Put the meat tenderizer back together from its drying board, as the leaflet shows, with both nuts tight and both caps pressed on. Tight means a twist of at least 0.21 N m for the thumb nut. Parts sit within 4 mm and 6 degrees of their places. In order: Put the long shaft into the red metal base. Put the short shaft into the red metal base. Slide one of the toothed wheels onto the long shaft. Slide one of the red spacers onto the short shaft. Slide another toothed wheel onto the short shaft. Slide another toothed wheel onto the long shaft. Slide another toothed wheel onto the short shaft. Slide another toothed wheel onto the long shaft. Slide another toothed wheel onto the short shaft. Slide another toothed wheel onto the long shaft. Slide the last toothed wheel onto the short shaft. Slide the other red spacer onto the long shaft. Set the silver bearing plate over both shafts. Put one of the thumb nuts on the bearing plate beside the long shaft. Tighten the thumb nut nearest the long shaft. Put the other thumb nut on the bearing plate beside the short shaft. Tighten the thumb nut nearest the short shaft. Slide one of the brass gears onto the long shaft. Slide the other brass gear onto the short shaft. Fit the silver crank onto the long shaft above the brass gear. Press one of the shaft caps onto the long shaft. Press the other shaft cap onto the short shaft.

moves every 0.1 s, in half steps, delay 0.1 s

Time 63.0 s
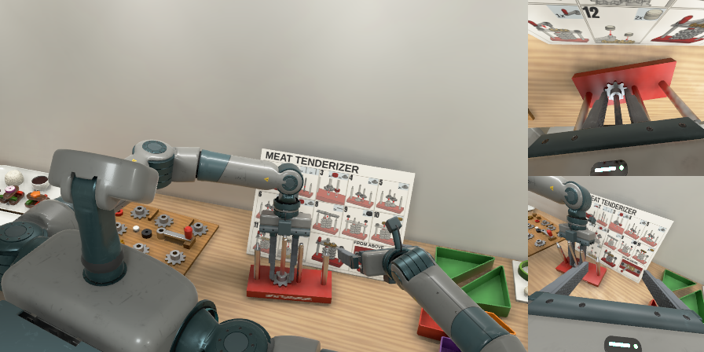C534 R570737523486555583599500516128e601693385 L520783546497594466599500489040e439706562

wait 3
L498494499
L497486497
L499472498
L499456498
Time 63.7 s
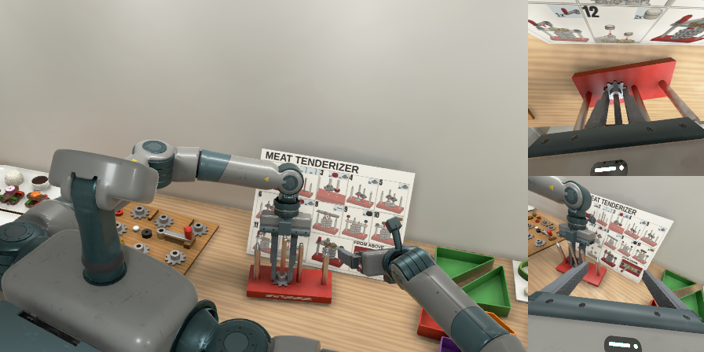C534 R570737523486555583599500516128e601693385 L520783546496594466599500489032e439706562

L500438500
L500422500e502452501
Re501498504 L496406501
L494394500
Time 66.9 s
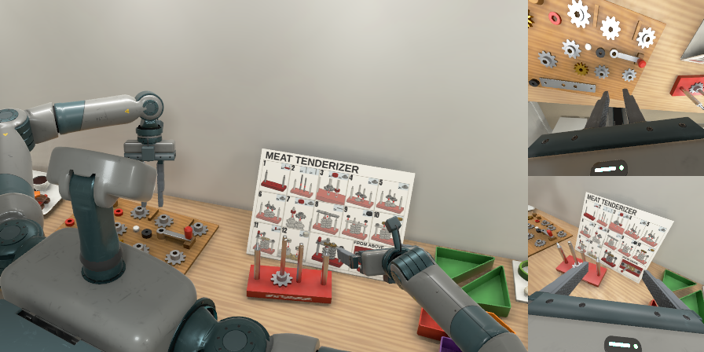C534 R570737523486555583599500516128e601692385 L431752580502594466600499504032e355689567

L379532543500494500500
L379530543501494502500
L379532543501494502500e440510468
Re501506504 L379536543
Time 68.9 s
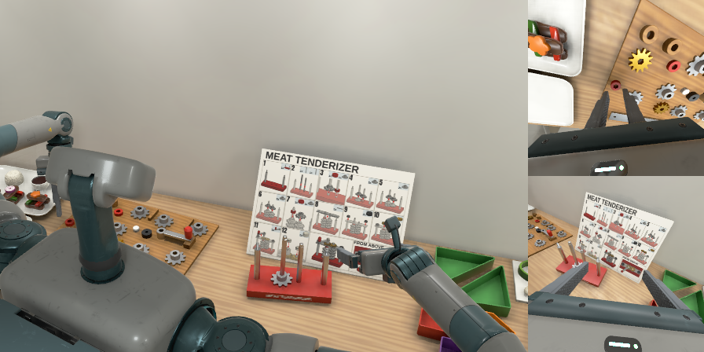C534 R569737523486555583599500516128e601692385 L366782605505594467599500515032e327701552

hold
hold
hold
hold
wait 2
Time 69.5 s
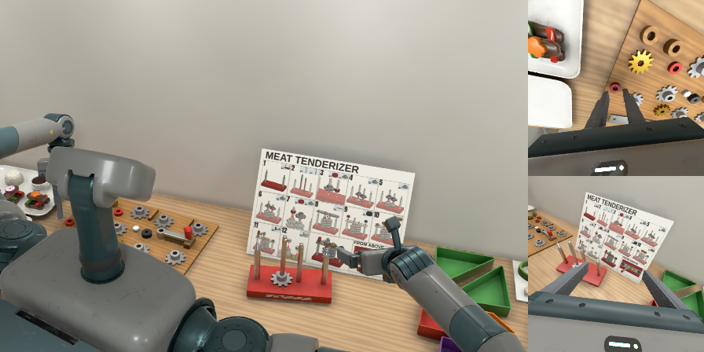C534 R569737523486555583599500516128e601692385 L366783605505594467599500515032e328701552

L503498497
hold
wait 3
L499500498500500500506
L499502498
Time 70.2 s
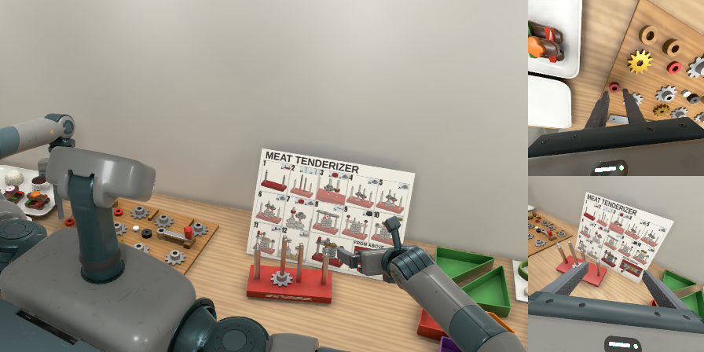C534 R569737523486555583599500516128e601692385 L366783605505594467599500515032e328701552

L499506496
L499510496
L499514496
L499518496
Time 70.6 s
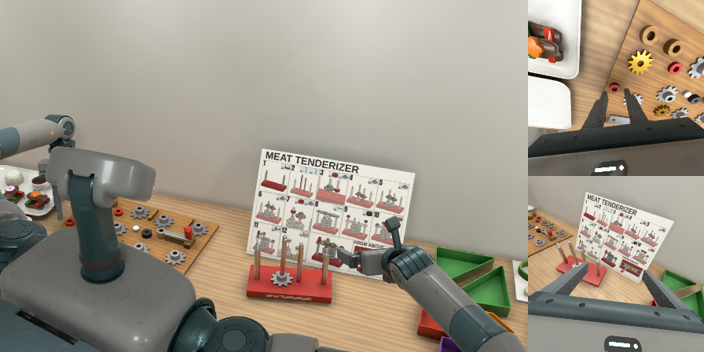C534 R569737523486555583599500516128e601692385 L366784605505594467599500515038e328702552

L501520498
L499518498
L499514498
L499508496
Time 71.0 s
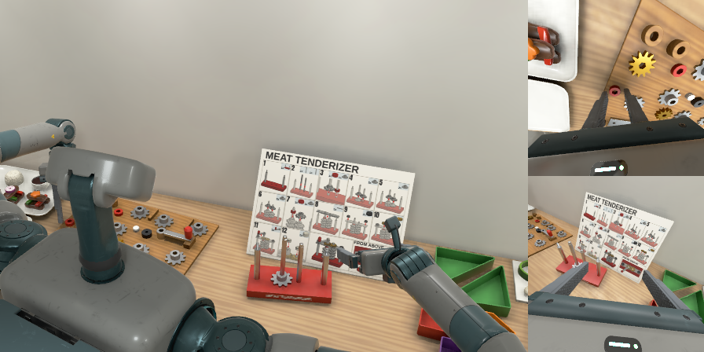C534 R569737523486555583599500516128e601692385 L366787605505594467599500515038e329703553

hold
hold
hold
hold
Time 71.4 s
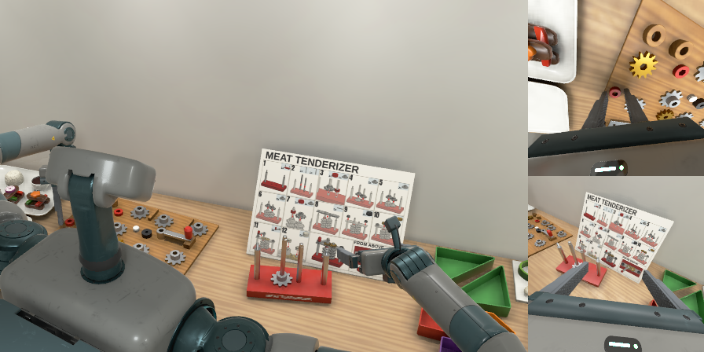C534 R569737523486555583599500516128e601692385 L366789605505594467599500515038e329703553

L501498498500500500462
hold
hold
hold
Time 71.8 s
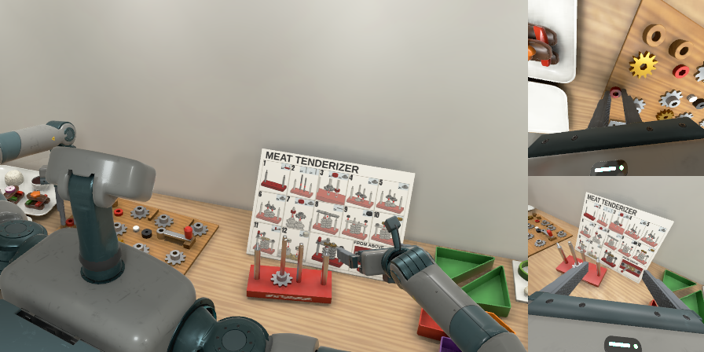C534 R569737523486555583599500516128e601692385 L366789605505594467599500515025e329703553

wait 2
L499496498
L499492498
L499486498
L499476498
L499462498
L499448498
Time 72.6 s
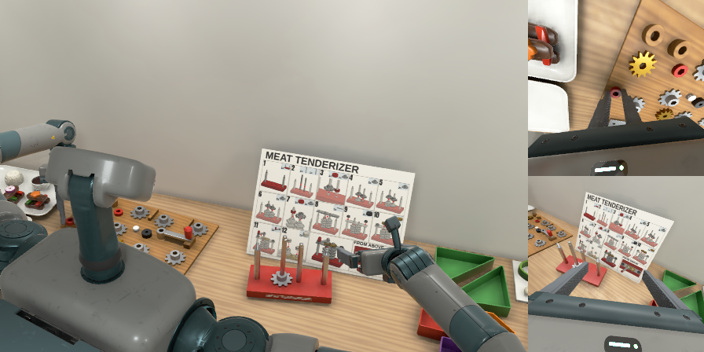C534 R569737523486555583599500516128e601692385 L366787605505594467599500515025e328703552

L507436496
L516430491
L533430483500502500500
L548434477
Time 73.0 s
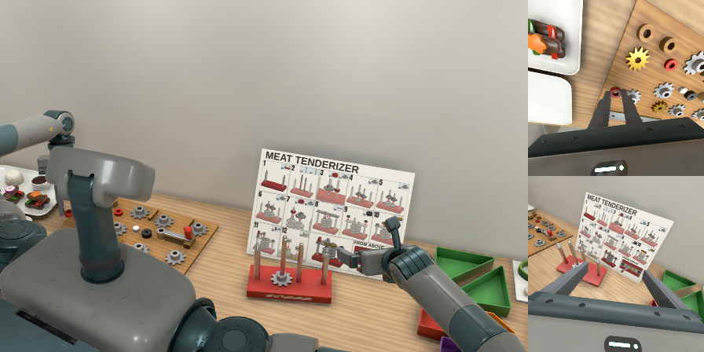C534 R569737523486555583599500516128e601692385 L367779604505594467599500515025e327700552

L566440470498504501500
L579444464498506501500
L595450460e526484520
L605454458499506498500
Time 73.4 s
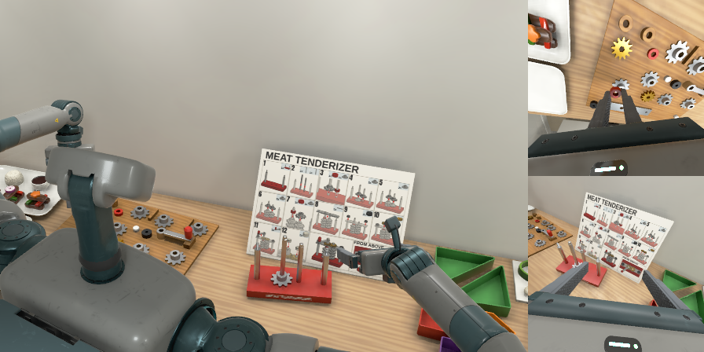C534 R569737523486555583599500516128e601692385 L376769601504594467599500513025e328698552

L614456455499506498500
L620458451499508498500
L621460451499508498500
L619460450498508501500e559486536
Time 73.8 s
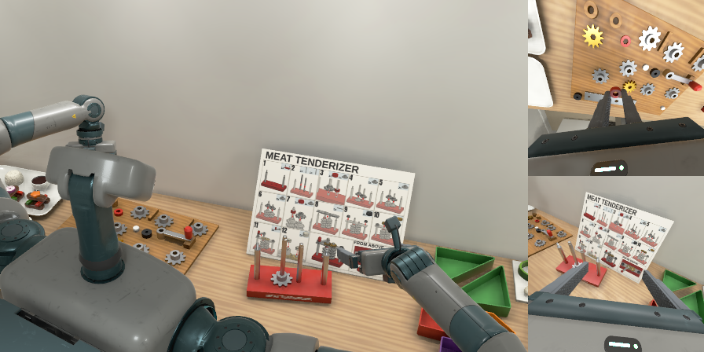C534 R569737523486555583599500516128e601692385 L393762594503594467600500510025e332696556

L616460453498508499500
L614460453
L614462455499506498500
L616462454500506500500e578484537
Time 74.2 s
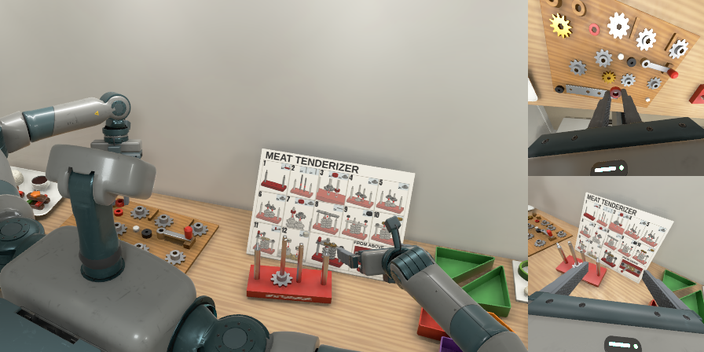C534 R570737523486555583599500516128e601691385 L412756587502594466600500505025e342694561

Re501506504 L618462454500508500500
L620462453500508500500e592480535
L620464453499508498500
L621460455499508498500
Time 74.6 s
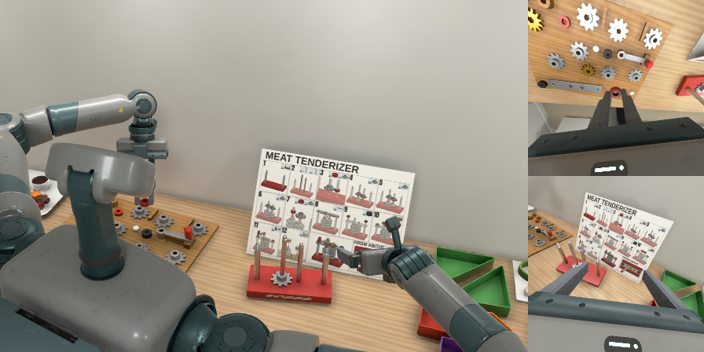C534 R570737523486555583599500516128e601691385 L430751580500594466600500502025e354692567

L619462456
L617462458500506500500e608476523
L617460456500506500500
L619460456500508500500
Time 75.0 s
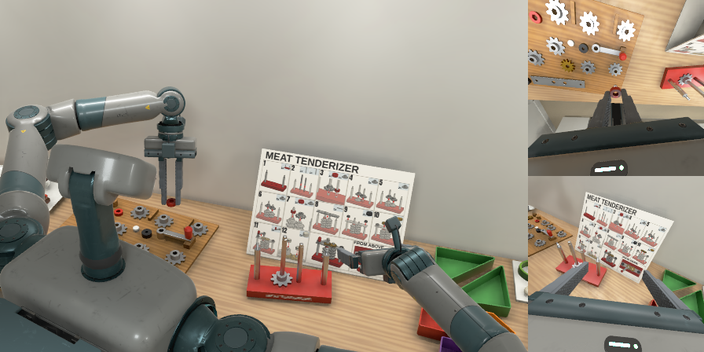C534 R570737523486555583599500516128e601692385 L449745574499594466600500498025e369688571

L618458454499508498500
L619458456499508498500
L618462454501506498500e618474500
L616466454502506499500
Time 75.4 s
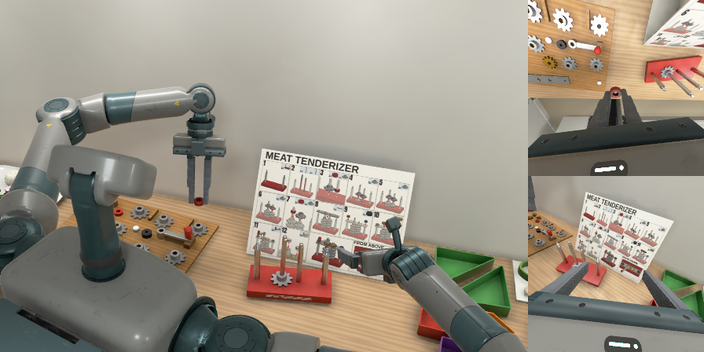C534 R570737523486555583599500516128e601692385 L468739567498594466600500494025e387684573

L612470454502506499500
L608474455
L607480457499504498500
L605486459
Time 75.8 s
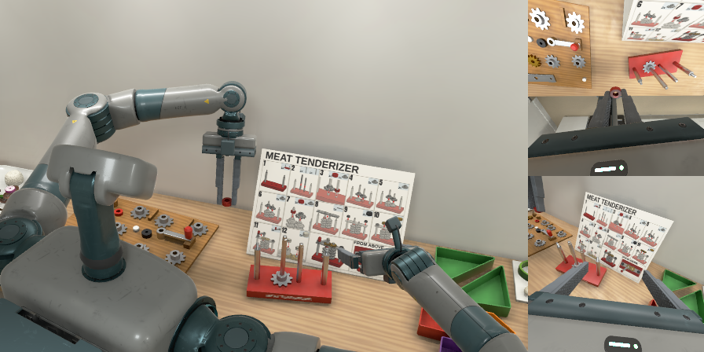C534 R570737523486555583599500516128e601692385 L486734561496594466600501490025e405680572

L606492461
L603496460
L603498458e606492463
L600498457
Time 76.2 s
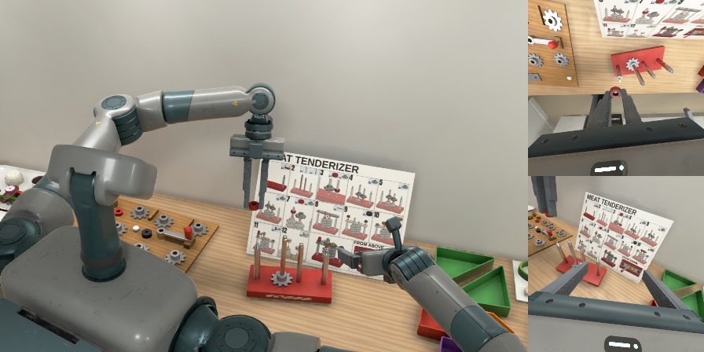C534 R570737523486555583599500516128e601692385 L503733555496594466599500489025e422680568

L596500458
L591500461
L580506466
L569512471
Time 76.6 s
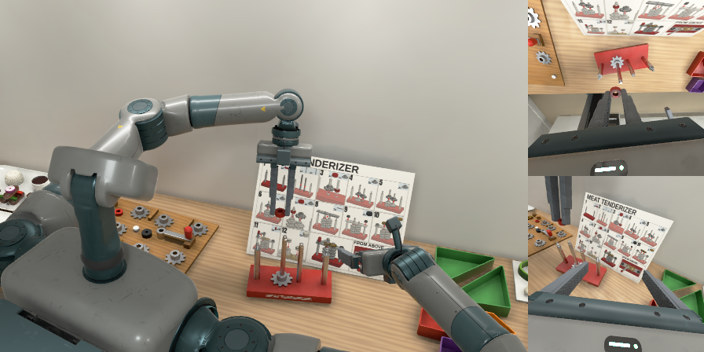C534 R570737523486555583599500516128e601692385 L519733548496594466599500489025e438679562

L552522478
L539532483
L522542490
L511548495
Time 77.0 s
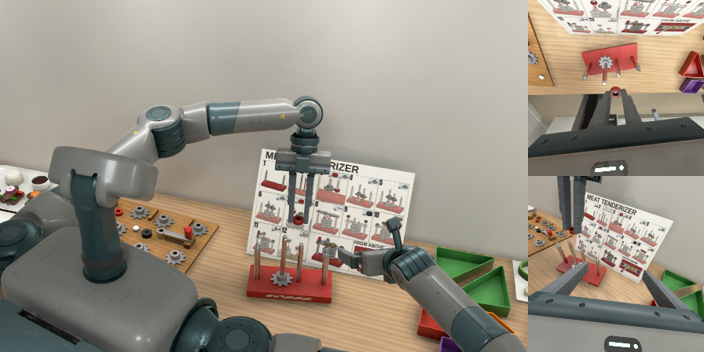C534 R570737523486555583599500516128e601692385 L529736544496594466599500489025e448680557

L501548498
L498546499
L497540497
L498532499
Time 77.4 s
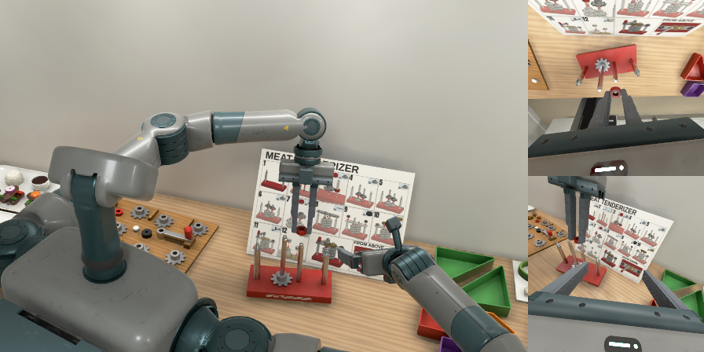C534 R570737523486555583599500516128e601692385 L531743544496594466599500489025e449685557

L498524499
L498516499
L498510499
hold
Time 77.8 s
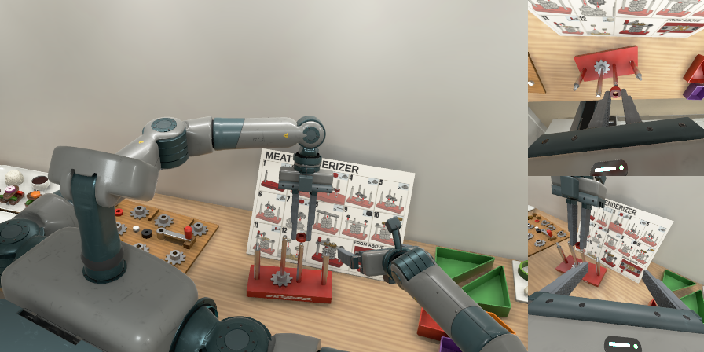C534 R570737523486555583599500516128e601692385 L531748544496594466599500489025e449688557

hold
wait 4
L496498499
L494498500
hold
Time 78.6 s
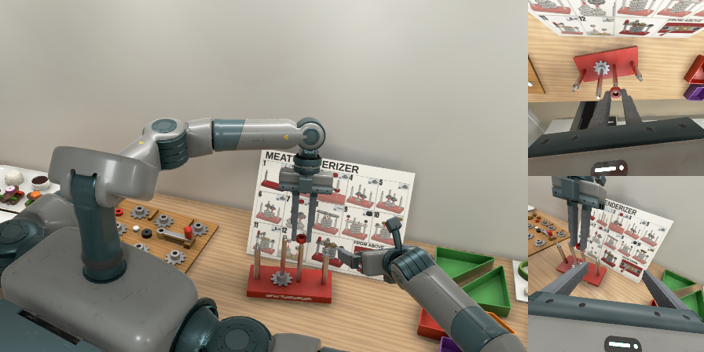C534 R570737523486555583599500516128e601692385 L531749544496594466599500489025e449688557

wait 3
L498498499
hold
L498502499
L498504501
L498506501
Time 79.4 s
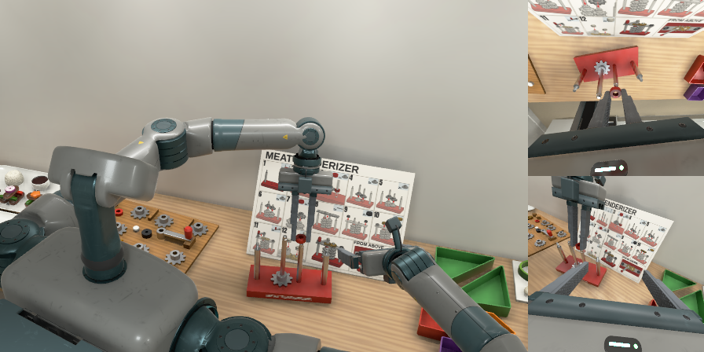C534 R570737523486555583599500516128e601692385 L531749544496594466599500489025e449688557

L498508501
L498508501
L498510501
L498510501
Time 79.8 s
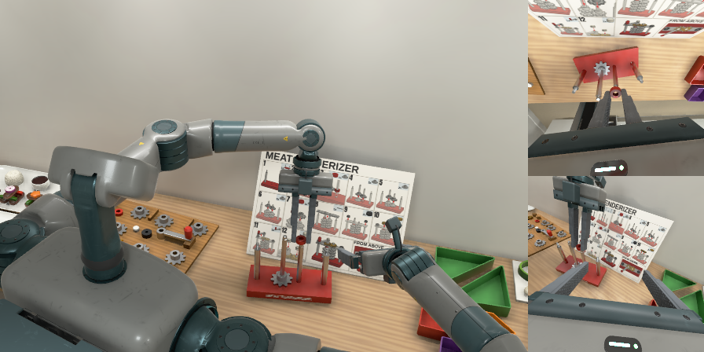C534 R570737523486555583599500516128e601692385 L531750544496594466599500489025e449689557

L498510501
L496510501
L496510499
L496512499
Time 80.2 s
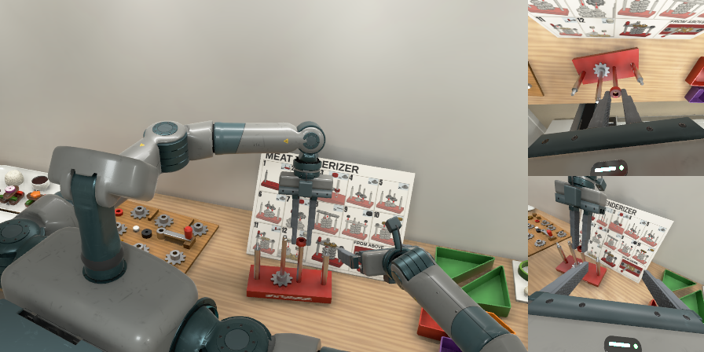C534 R570737523486555583599500516128e601692385 L531752544496594466599500489025e449690557

L496512499
L498512499
L498510499
hold
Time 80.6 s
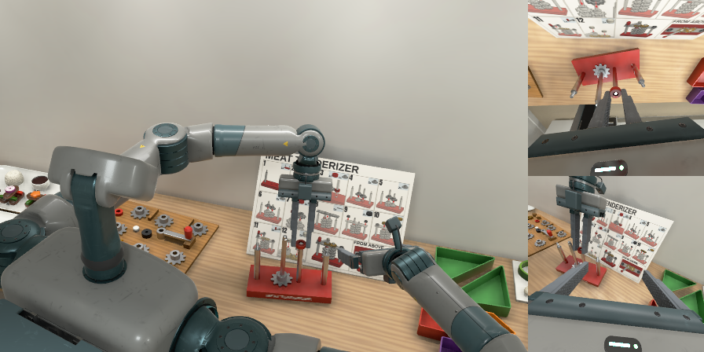C534 R570737523486555583599500516128e601692385 L531754544496594466599500489025e449691557

L498504499
hold
hold
hold
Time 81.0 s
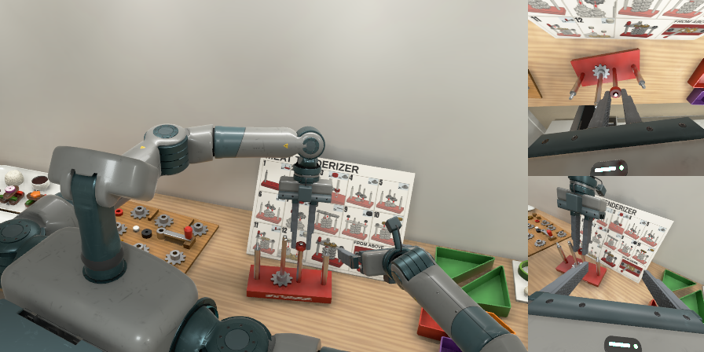C534 R570737523486555583599500516128e601692385 L531756544496594466599500489025e449692557

hold
L496500499
L496504499
L496510499
L496514499
L496520499
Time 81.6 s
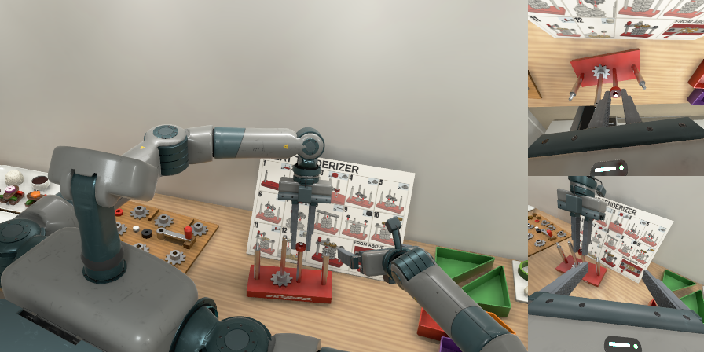C534 R570737523486555583599500516128e601692385 L531756544496594466599500489025e449692557

L496524499
L498530499
L498536499
L498540501
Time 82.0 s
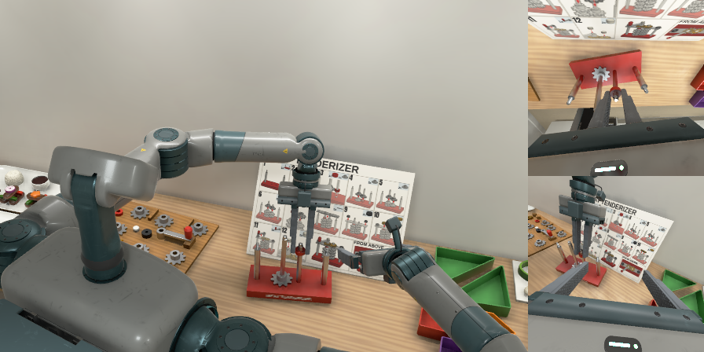C534 R570737523486555583599500516128e601692385 L531760544496594466599500489025e449695557

L498542501
L500544500
L499546498
L498544499
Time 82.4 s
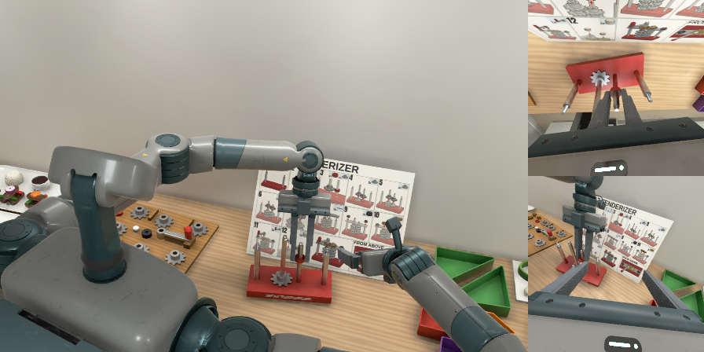C534 R570737523486555583599500516128e601692385 L531767545496594466599500489025e450699557

L498544499
L496546499
L496546499
L496542501
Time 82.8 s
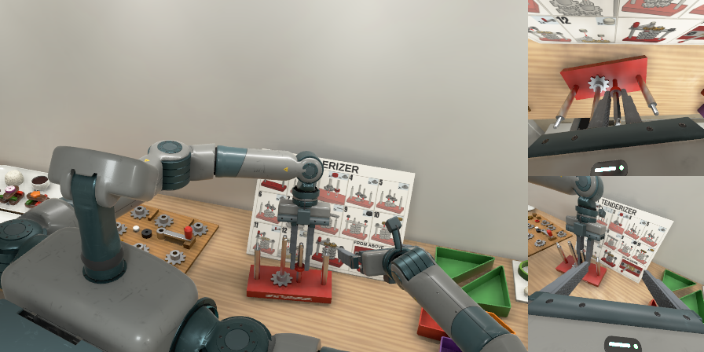C534 R570737523486555583599500516128e601692385 L532774544496594466599500489025e450703556

L498536501
L498528501
L498522499
L498516499
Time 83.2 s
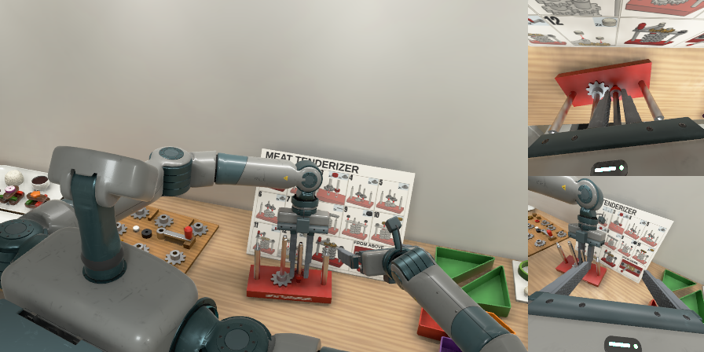C534 R570737523486555583599500516128e601692385 L532781545496594466599500489025e450707555

L498512499
hold
hold
hold
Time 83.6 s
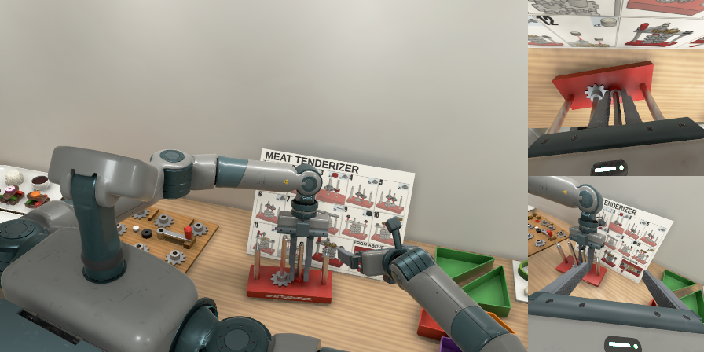C534 R570737523486555583599500516128e601692385 L532783545496594466599500489025e451708555

hold
L496498499500500500515
L496498499500500500505
hold
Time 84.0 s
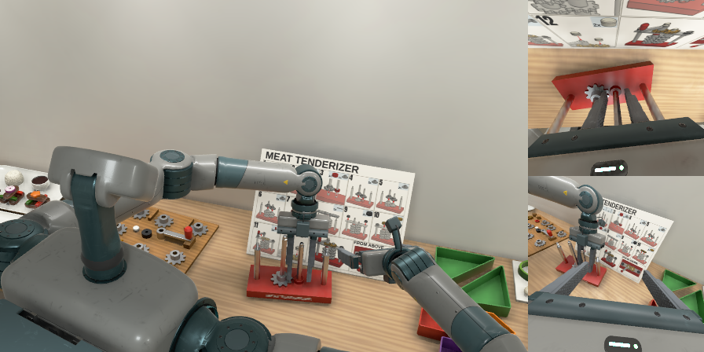C534 R570737523486555583599500516128e601692385 L532783545496594466599500489040e451708555

hold
hold
L498498499
hold
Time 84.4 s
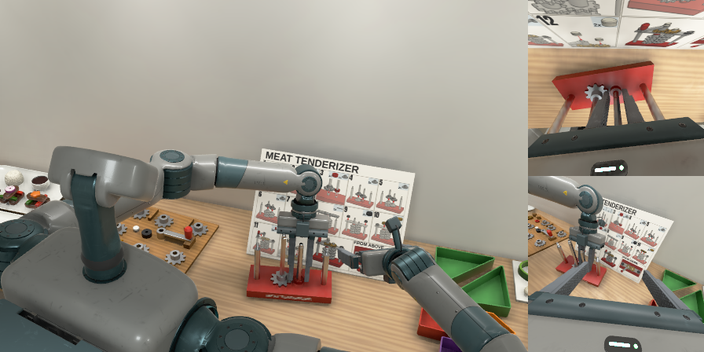C534 R570737523486555583599500516128e601692385 L531783545496594466599500489030e451708555

hold
hold
hold
Re501510502 L498492499
L497484497
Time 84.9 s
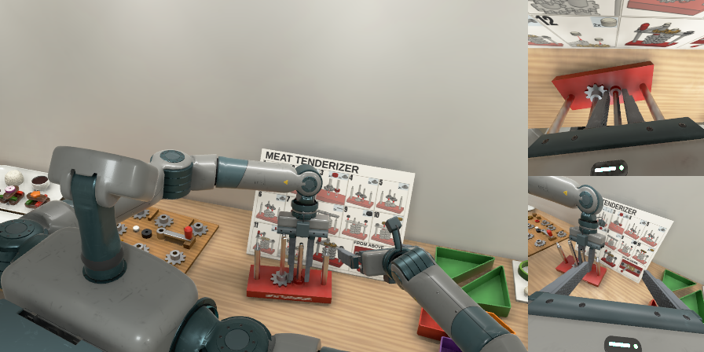C534 R570737523486555583599500516128e601692385 L532783545496594466599500489030e451708555

L498470499
L498454499
L498438499
L495424497
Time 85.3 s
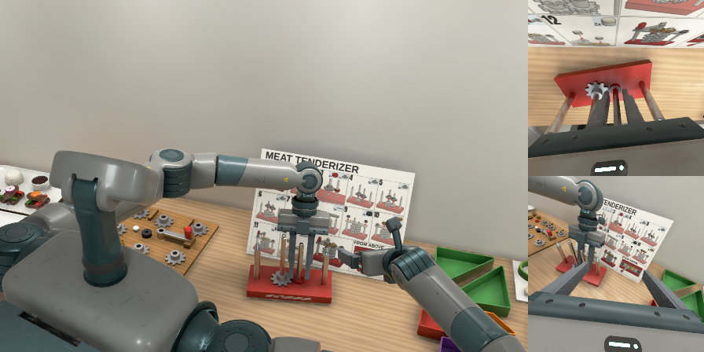C534 R570737523486555583599500516128e601693385 L532780545496594466599500489030e450707556

L493408498
L492398500
L492392500
L494390500
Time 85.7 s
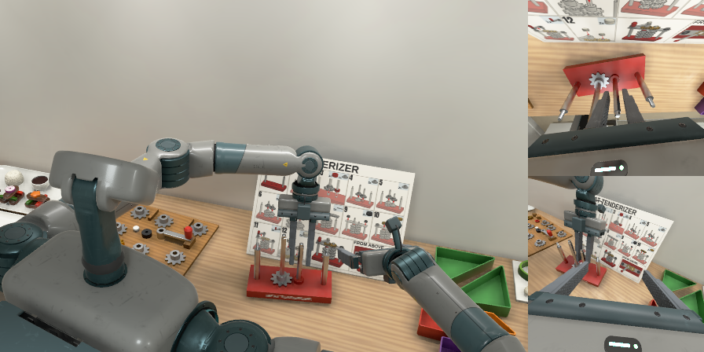C534 R570737523486555583599500516128e601693385 L531767544497594466599500489030e449700557

L492392502
L490392503
L479400508
L467412509
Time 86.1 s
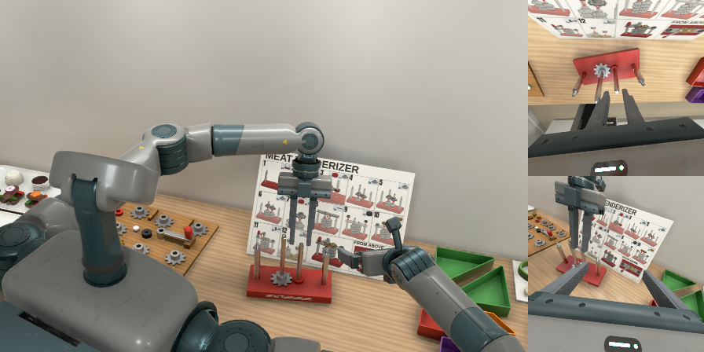C534 R570737523486555583599500516128e601693385 L531751545497594466599500489030e449691557

L449430510
L431446512
L410466520e421480538
L395482526500500500500
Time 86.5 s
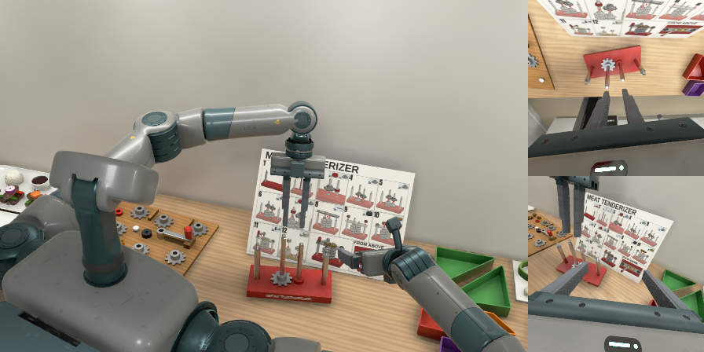C534 R570737523486555583599500516128e601693385 L525739546497594466599500489030e443684560

L384494531
L378504533
L378514533
L378522533
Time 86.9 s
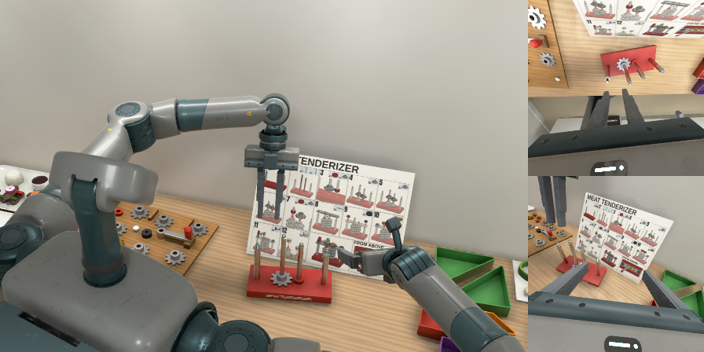C534 R570737523486555583599500516128e601694385 L508737551497594467599499489030e426683567

L381530534
L383536533
L385546533e395528516
L387554534
